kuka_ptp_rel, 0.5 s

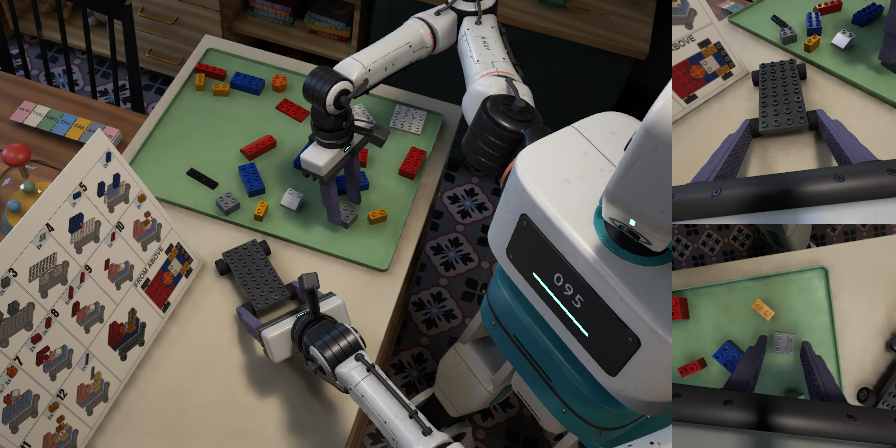R joints 104 125 -109 134 -90 93 -101, 172 -425 39, -8 18 -98, 93 37 0, 48. L joints 75 -12 -102 72 85 -27 -9, 372 -330 20, -1 -76 -65, -100 1 0, 89. Torso joints 355. Base. Camera 658 230 1110, -34 -48 -81, -85 52 5

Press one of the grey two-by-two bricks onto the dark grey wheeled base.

R: PTP_REL {A1 0.37, A2 0.11, A3 -3.32, A4 -0.54, A5 -2.27, A6 -2.02, A7 -0.52}
R: GRIP(47.8)
L: GRIP(79.7)
